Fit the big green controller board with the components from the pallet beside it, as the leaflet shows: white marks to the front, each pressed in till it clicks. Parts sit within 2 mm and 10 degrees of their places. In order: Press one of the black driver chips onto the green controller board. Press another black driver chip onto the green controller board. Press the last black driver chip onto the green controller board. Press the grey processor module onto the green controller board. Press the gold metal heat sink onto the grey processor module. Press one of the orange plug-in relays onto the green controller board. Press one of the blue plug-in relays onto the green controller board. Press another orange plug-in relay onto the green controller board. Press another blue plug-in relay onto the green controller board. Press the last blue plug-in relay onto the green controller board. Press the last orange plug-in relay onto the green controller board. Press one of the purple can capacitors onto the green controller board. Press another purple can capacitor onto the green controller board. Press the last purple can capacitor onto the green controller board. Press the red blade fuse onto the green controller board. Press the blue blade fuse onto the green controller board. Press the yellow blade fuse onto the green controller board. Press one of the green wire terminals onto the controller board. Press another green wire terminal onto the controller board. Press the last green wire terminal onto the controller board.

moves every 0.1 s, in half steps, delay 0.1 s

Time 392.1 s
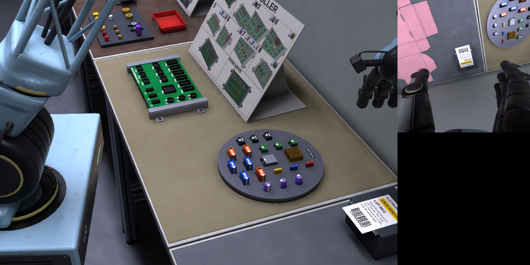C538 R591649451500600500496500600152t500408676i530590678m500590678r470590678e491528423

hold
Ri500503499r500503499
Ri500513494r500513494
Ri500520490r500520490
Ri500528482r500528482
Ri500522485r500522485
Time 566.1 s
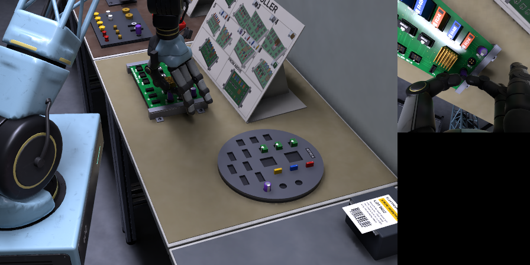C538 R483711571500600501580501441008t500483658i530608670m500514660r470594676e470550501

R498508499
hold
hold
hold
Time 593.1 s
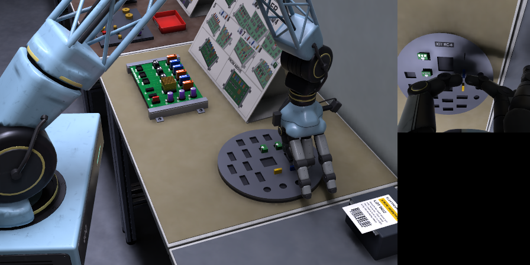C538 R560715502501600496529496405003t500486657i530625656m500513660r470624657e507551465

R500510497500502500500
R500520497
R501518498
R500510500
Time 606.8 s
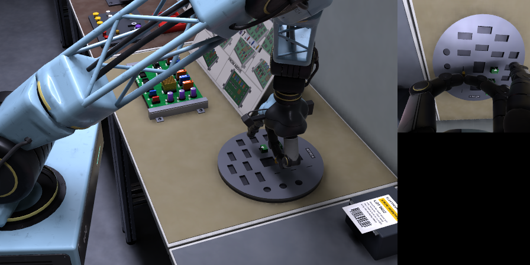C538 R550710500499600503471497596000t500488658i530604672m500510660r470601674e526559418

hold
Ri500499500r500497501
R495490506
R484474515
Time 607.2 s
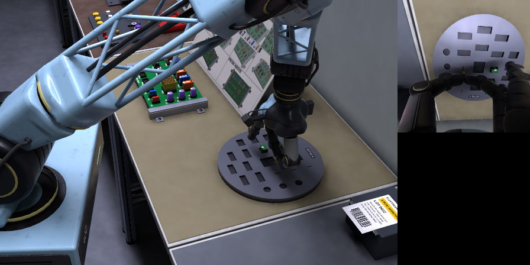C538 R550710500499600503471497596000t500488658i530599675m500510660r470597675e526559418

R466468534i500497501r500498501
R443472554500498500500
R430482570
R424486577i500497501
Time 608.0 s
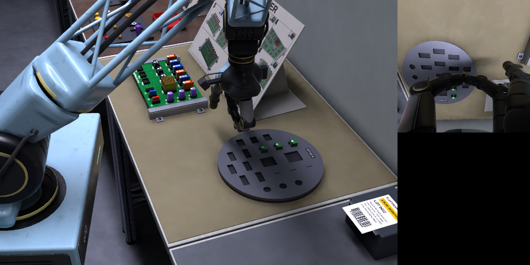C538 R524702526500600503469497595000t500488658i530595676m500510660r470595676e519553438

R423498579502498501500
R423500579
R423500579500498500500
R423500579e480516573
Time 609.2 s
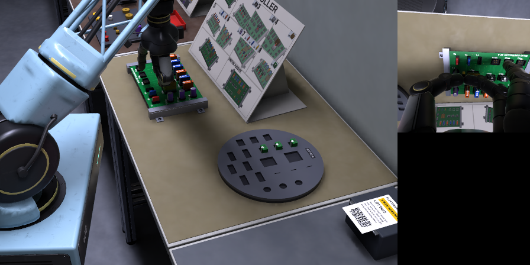C538 R474705578499600502466498594000t500488658i530594676m500510660r470595676e504563487

R462526536e483526541
R479524519e491520526
R492520509e496514515
R497514503e499508507
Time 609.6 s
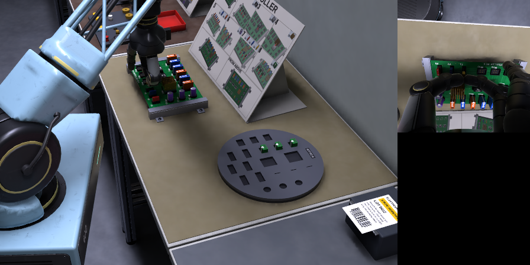C538 R467710585499600502466498594000t500488658i530594676m500510660r470595676e500570497

R500508500e502504504
Re502502501
hold
hold
hold
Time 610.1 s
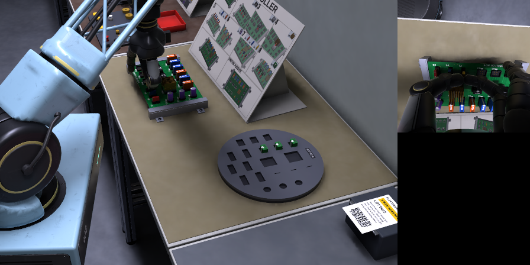C538 R467712585499600502466497594000t500488658i530594676m500510660r470595676e500571498

hold
R498502499498498499500
R498504499
R498506499498500499500
R498506499497500497500
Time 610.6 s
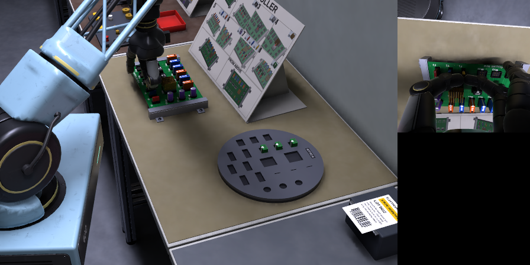C538 R467713585500600502465498594000t500488658i530594676m500510660r470595676e500571498

R500510500494500498500
R499512502493500496500
R500514500494500498500
R500514500
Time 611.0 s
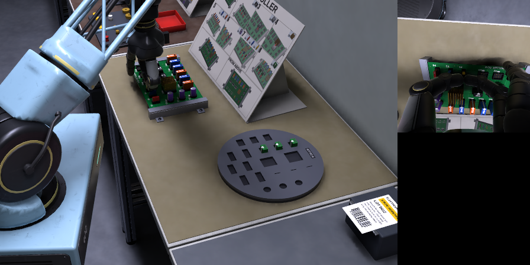C538 R467714585502600498466503594000t500488658i530594676m500510659r470595676e498572501

R500516497
R500516497
hold
hold
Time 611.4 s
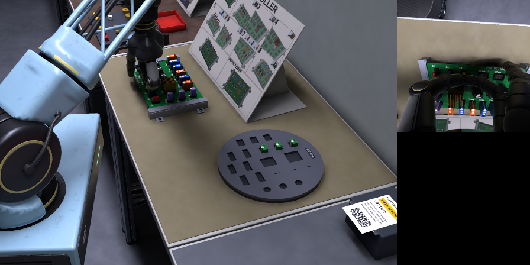C538 R467715585502600498466502594000t500488657i530594676m500510659r470596676e498573502

R500506500t500502499m500495498
R500500500t500501500m500498500
R500498500t500499500m500501500r500501500
R500498500r500501500
R500494500t500498500m500502500r500499500
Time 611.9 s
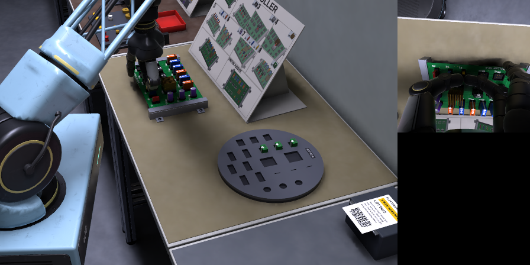C538 R467714585502600498466503594000t500487657i530594676m500510659r470596676e498573501

R498488499m500502500r500499500
R498480499t500496500i500502499m500504500r500502499
R504476495t500496500i500515492m500504500r500515492
R526474485498498499500i500517491r500520489e515486476
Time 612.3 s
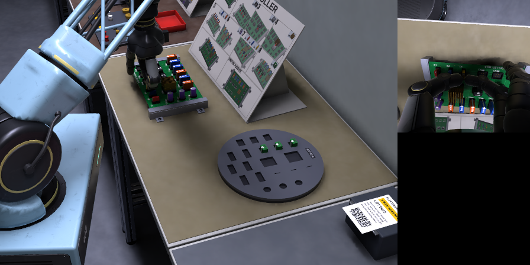C538 R467711585502600497465503594005t500485658i530595676m500513659r470597676e497571500

R551476470500494500500i500517490r500518489
R574482456500482500500i500515490r500514490
R588488446500470500500i500513490r500509493
R595494444500462500500i500510492m500501501r500508493
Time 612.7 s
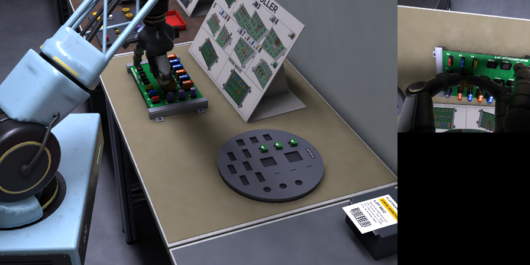C538 R476707579502600497459503591009t500482657i530614665m500515659r470616664e503568493

R596498442500454503500e563506425
R596500442500448503500e566514422
R596500442500444500500r500504496e562516421
R593498443500442500500i500501499
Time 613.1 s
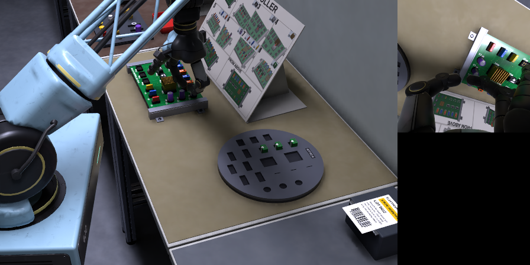C538 R497706566502600499431502572010t500482657i530624658m500516660r470621660e516568476

R593500443500440503500
R595500444500440503500r500503497
R596500445500440500500
R593502446500442500500e545530423
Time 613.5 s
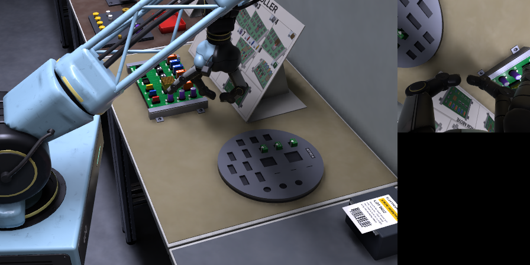C538 R517706554500600500406500535010t500482657i530624657m500516660r470621660e528572458

R593504446500444500500e542536423
R598506444500448500500r500503497
R598506444499454502500
R595508444499462502500
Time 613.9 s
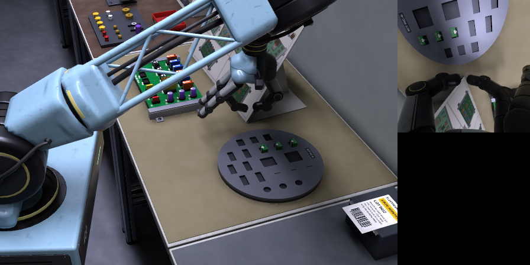C538 R538707542500600501400500493010t500482657i530625657m500516660r470620661e536579441

R589514447500470500500r500503497e524532444
R576518454500484500500e519530456
R559522464r500503497e513524472
R537524479r500503497e509518487
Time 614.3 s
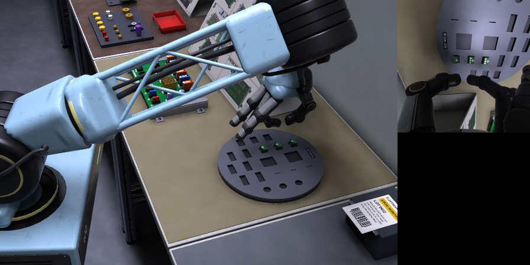C538 R557709530498600500405498470010t500482657i530625657m500516660r470619662e542586429

R519522490r500503497
R507518495r500503497
R501512498
Rr500505496
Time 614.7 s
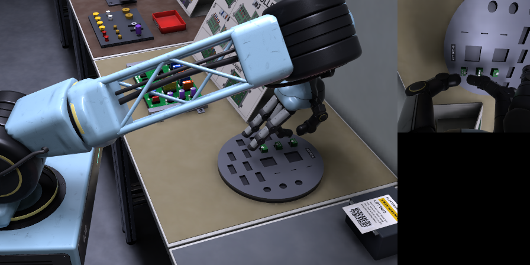C538 R562714527498600500404498471010t500482657i530625657m500516660r470616664e543590428

hold
hold
R500508497r500505496
R501516496500500497500r500505496
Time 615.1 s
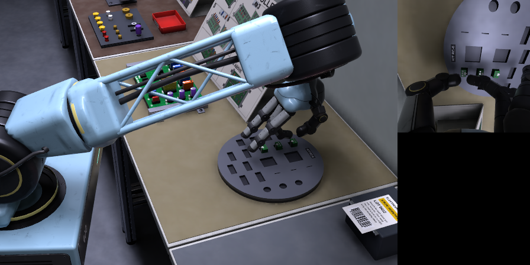C538 R562715527499600500404499471010t500482657i530625657m500516660r470620661e543590428

R500518497
R498512499
R500510500r500502498
R500508500
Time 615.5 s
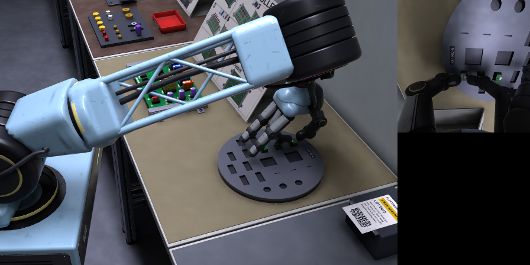C538 R562718526500600500404500471010t500482657i530625657m500516660r470623659e543591429

R500504500
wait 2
Rt500503501m500496500r500502498
Rt500501500i500499501m500497499r500501499
Rt500504498i500495505m500492496r500499501
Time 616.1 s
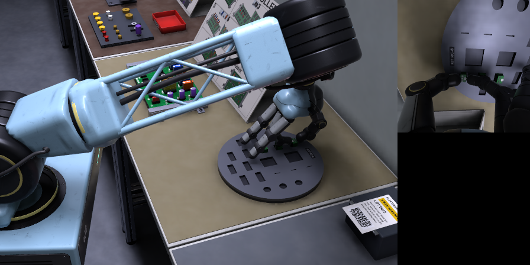C538 R563719526500600500404500471008t500483658i530625657m500515661r470623659e544591429

Rt500502498i500493506m500495497r500497502
R500496500t500503499i500493506r500497502
R500490500m500495498r500497502
R500480500t500504498i500495504m500494497r500493505
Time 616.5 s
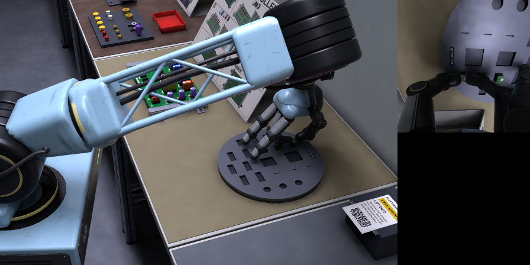C538 R563719526500600500404500471007t500483658i530619662m500514660r470619662e544591429

R500472500t500505498i500494504m500493497r500492506
R500470500t500505497i500494504r500492506e496490489
R498474499t500506497i500494504m500492496r500492505
R498480499i500492505m500490495r500492505
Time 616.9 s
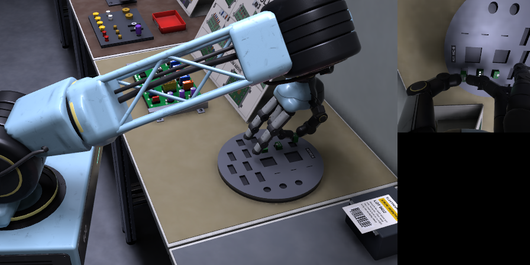C538 R563714527500600500404500471007t500484658i530612667m500514660r470612667e543589427

R500486500i500492505m500491496r500492505
R500494500i500492505r500492505
Ri500493504m500492496r500493503
R500498500t500505497r500496502
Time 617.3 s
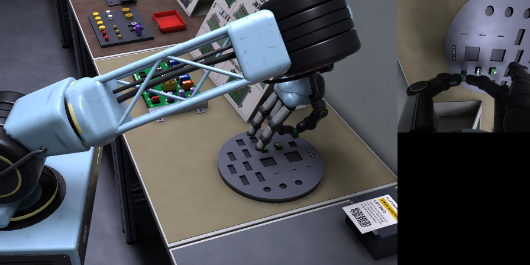C538 R562711526500600500404500471007t500484658i530604672m500514660r470603673e542587427

Rm500493496r500497501
Ri500498501r500496501
R493492502t500504498i500498501
R481476507m500494497r500498501
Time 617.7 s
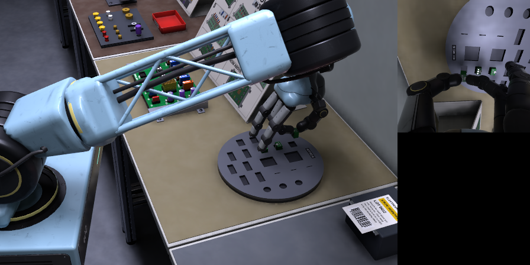C538 R562711526500600500404500471007t500484658i530599675m500514660r470597675e542587427

R459468518
R433472530i500499500
R417480539499498502500e486478532
R407486544i500499500e488484539
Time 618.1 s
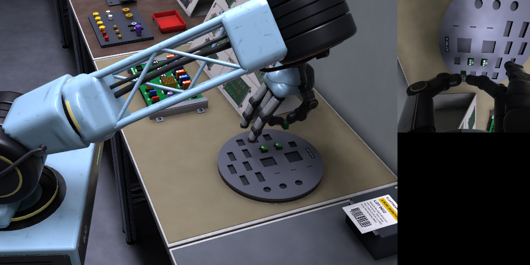C538 R554705530500600500404500471007t500484658i530597676m500514660r470595676e539582429

R407490547i500498501e485484548
R409492551500498500500e485486555
R409494551e485492558
R411496553
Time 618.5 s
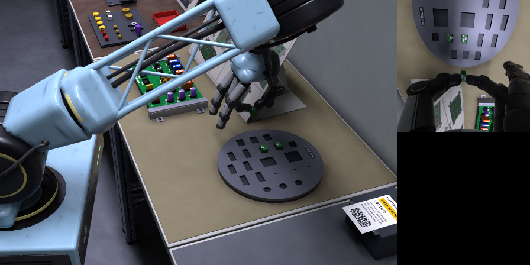C538 R534703541500600500405500469007t500484658i530596676m500514660r470595676e536578440

R409498554499498502500
R411498556
R412500557500498500500e480504567
R414500558500498500500e479508568
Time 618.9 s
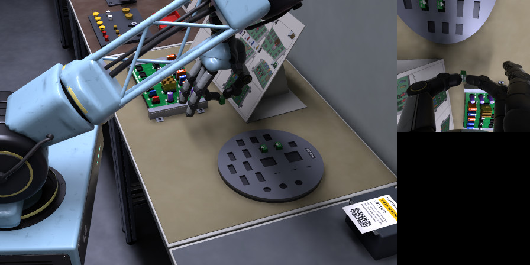C538 R515702553500600499405499468007t500484658i530595676m500514660r470595676e532576454

R413500560e473508572
R414500561500498500500e470510572
R416502562
R417502564502498501500
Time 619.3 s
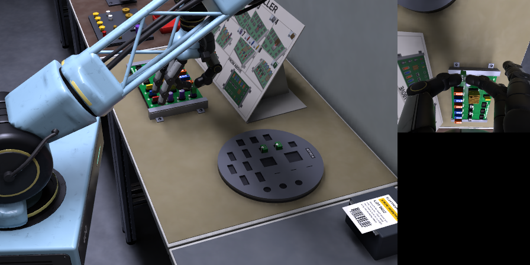C538 R494702567500600498406500467007t500484658i530595676m500514660r470595676e524579474

R417504564
R419504565500498500500e462520575
R422508565e461526574
R426512566e460530571
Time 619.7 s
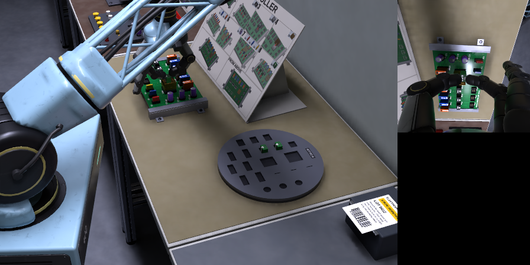C538 R478703580500600498406499466007t500484658i530595676m500514660r470595676e518581486

R438518558
R454524548
R472528534
R487526518
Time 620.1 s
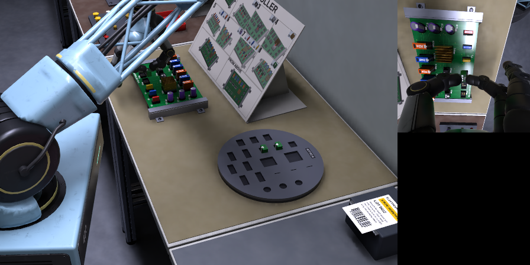C538 R464707593500600497406499466007t500484658i530595676m500514660r470595676e510588500

R496520505
R502512501
R500506500
hold
